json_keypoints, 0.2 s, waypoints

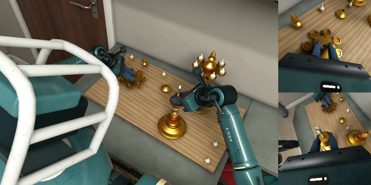R 490 -94 215, 18 69 -71, 97 -25 0, 27. L 624 196 38, 36 -62 -70, -86 -50 0, 23. Base. Camera -52 -268 927, 53 33 -78, 53 -85 0
{"right": {"points": [469.0, -176.6, 299.4, 467.6, -88.3, 214.8, 513.1, -100.2, 214.7]}, "left": {"points": [580.9, 270.1, 122.5, 604.8, 185.3, 38.2, 642.3, 207.2, 38.0]}, "base": [0.0, 0.0, 0.000]}

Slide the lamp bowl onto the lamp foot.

{"right": {"points": [469.0, -176.5, 299.3, 462.2, -86.8, 214.8, 518.3, -101.5, 214.6]}, "left": {"points": [580.1, 269.5, 149.5, 608.9, 187.6, 65.1, 636.6, 203.8, 65.0]}, "base": [-0.1, 0.0, 0.000]}
